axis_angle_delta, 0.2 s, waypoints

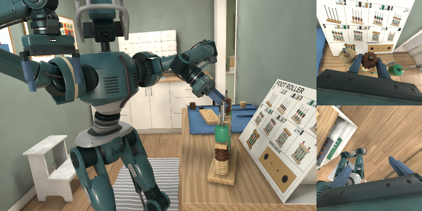R 259 -326 345, 0 0 -100, 0 -100 0, 110. L 524 119 218, 69 26 -68, 35 -94 0, 40. Base. Camera 841 -560 408, -66 71 -25, 74 67 -7

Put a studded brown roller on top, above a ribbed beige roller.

right position: 0.0 0.0 0.0
left position: 0.0 -0.1 -0.8; rotation: -0.09 0.42 -0.90 0.4; gripper: 3.0
base: 0.0 0.0 0.0
